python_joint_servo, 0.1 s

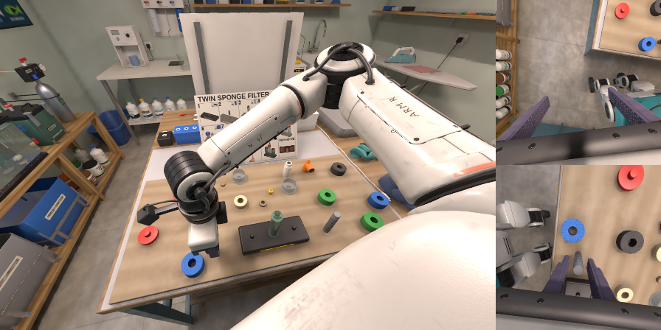R joints 102 20 -110 118 -87 71 23, 334 -45 928, 0 0 -100, 96 -30 0, 38. L joints 28 101 9 137 -55 107 -129, 231 335 1129, 0 0 -100, 0 -100 0, 128. Torso joints 403. Base. Head -29 44. Camera 142 -39 1376, 63 -34 -70, -48 -88 0
right.servo_j([1.778, 0.351, -1.911, 2.062, -1.521, 1.243, 0.400])
right.gripper.move(0.038)
left.servo_j([0.491, 1.758, 0.161, 2.399, -0.952, 1.862, -2.253])
left.gripper.move(0.128)
torso.move(0.403)
base.move(0.000, 0.000, 0.000)
head.move(-0.501, 0.769)

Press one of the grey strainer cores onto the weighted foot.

right.servo_j([1.776, 0.351, -1.913, 2.065, -1.528, 1.239, 0.404])
right.gripper.move(0.000)
